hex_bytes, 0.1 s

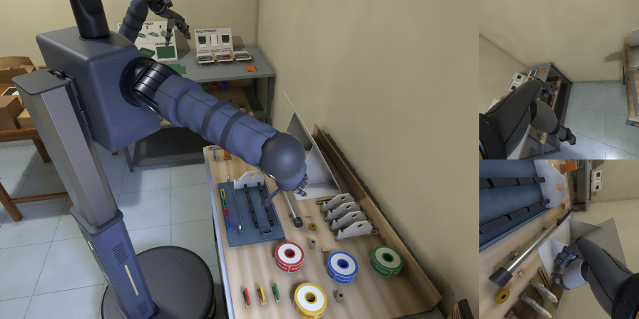R 218 767 790, 64 76 14, -31 8 95, 17, tips 15 31 124, 21 63 125, 4 63 125, -13 63 122, -28 65 109. L -268 409 1356, 0 100 0, -67 0 -75, 96, tips 15 12 123, 21 -106 124, 4 -106 125, -13 -107 122, -28 -104 102. Base. Camera 891, 0 62 79, 100 1 0

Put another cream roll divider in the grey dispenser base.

7AE7C4879800800800D2C800800800800800800800800800800800800800800800800800800800800800000800800800800800800800800800800800800800800800800800800
